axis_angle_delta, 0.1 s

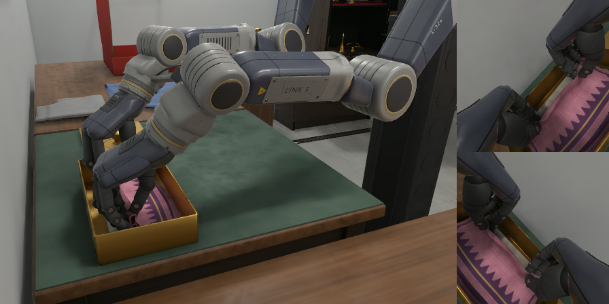R 671 25 37, 4 6 -100, 98 21 5, 0, tips 16 42 123, 21 55 126, 4 53 125, -12 49 122, -27 50 109. L 685 155 37, 2 -6 -100, -91 41 -5, 0, tips 16 -42 123, 21 -55 127, 4 -52 125, -12 -47 121, -27 -49 109. Base. Camera 804 659 359, -45 -80 -41, -88 48 1

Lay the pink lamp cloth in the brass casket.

right position: 0.5 0.0 -0.3; rotation: -0.13 -0.99 0.00 1.6; thumb: 0.0 0.6 -0.2; index: -0.1 -0.7 -0.3; middle: 0.0 -0.2 -0.1; ring: 0.0 0.0 0.0; little: 0.0 0.0 0.0
left position: 0.5 0.0 -0.2; rotation: -0.25 -0.97 0.03 1.3; gripper: 0.0; thumb: 0.0 -0.7 -0.2; index: -0.1 1.0 -0.3; middle: 0.0 0.2 -0.1; ring: 0.0 0.0 0.0; little: 0.0 0.0 0.0
base: 0.0 0.0 0.0
